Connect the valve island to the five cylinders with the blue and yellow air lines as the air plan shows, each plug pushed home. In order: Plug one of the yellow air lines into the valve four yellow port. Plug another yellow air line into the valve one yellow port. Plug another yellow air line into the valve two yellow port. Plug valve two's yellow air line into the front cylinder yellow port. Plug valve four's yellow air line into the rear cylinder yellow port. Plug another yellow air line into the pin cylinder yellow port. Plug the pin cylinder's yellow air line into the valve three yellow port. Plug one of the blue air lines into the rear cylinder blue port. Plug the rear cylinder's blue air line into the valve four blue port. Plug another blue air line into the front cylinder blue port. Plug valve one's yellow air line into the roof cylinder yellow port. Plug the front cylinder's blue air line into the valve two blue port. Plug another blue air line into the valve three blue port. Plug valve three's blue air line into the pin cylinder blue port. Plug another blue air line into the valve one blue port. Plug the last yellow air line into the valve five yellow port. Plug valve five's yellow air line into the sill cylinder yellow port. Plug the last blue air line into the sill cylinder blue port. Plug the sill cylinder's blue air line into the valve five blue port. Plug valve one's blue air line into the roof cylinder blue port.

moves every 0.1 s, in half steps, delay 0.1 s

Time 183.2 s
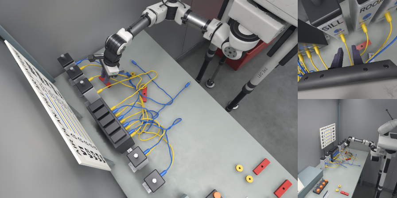C567 R434711368459590485467500594025e515674445

R540494542503582482497
R542498542501582482500e497470490
R544496540499582482495e498472492
R544496540495582484500e500480496
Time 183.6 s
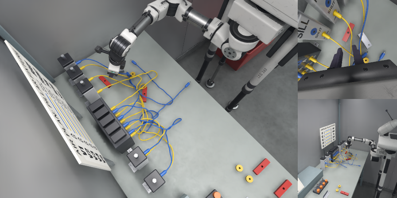C567 R441710375466594506518500598028e514669444

R544496538493582484500
R542496538491582485500e508486506
R542500534489580485500e515468511
R540518532489576489500e519482519
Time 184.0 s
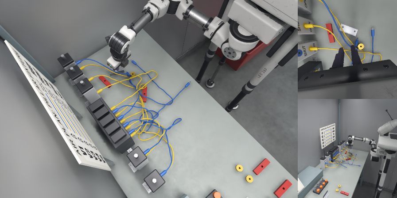C567 R451709384484597515570501572020e515666445

R537538528488566491500
R525554517492542494503
R512552507496518498500
R502534500
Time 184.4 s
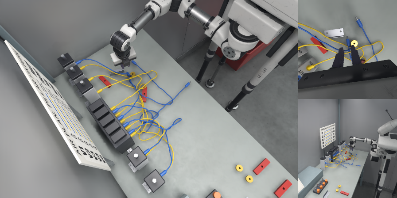C567 R457717388495599513592500539020e519666449

hold
R500500500500500500495
hold
hold
R500500500500500500505
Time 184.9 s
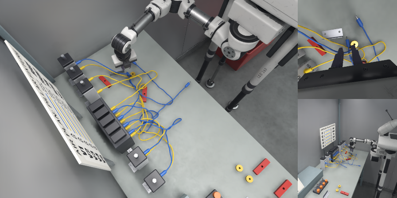C567 R457720388495599513592500538023e519669450

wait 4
R500500498
hold
hold
hold
R498522502498502498500
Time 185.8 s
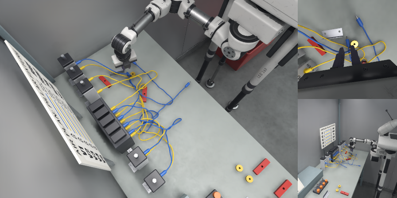C567 R457720388495599513592500538018e518669450

R498544502494504498500
R498558502492504498500e504528508
R500556500494504498500e504524506
R500548500
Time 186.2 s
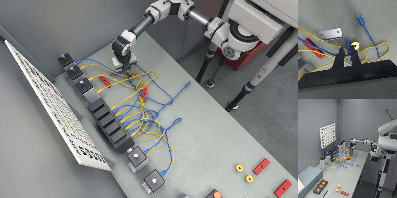C567 R457729388496600509593500536018e519674451

R500540500
R500522500
R500508500
R494500498
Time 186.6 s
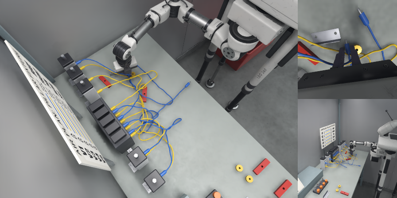C567 R457735388497600508593500535018e519677451

R488502495
R488504495
R494506498
R498508498
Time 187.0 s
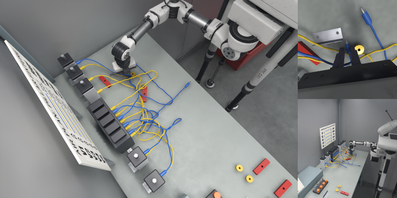C567 R455736388497600508594500535018e518678450

R500508500
hold
hold
hold
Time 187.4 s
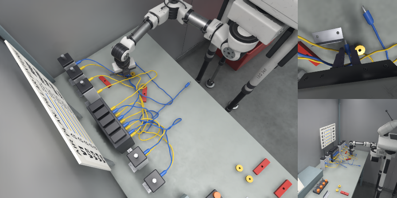C567 R455737388497600508593500536018e518679450

hold
hold
R500502500506498502500
R500502498512496505500
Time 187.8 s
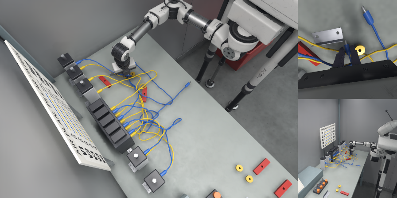C567 R455737388497600509593500536018e518679450

R502502498516494507500
R502502500514494505500
R500500500508496502500
hold
